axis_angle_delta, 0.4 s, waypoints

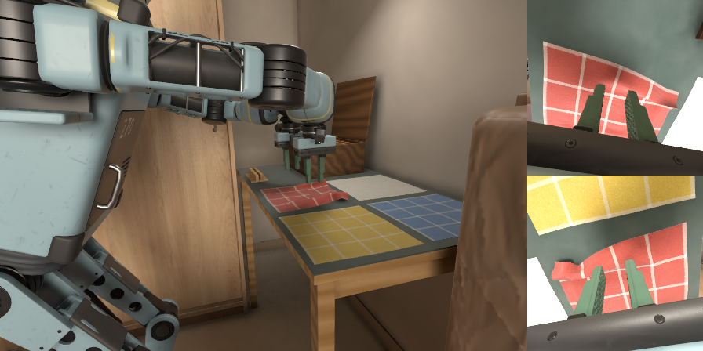R 562 43 861, 0 0 -100, -100 1 0, 26. L 562 234 860, 0 0 -100, 100 -1 0, 26. Base. Camera 245 -676 1073, 22 94 -24, 97 -24 -6

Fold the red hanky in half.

right position: 0.0 0.0 0.0; rotation: -0.19 0.03 0.98 0.2
left position: 0.0 0.0 0.0; rotation: -0.03 -0.06 1.00 0.2
base: 1.1 -0.2 0.0
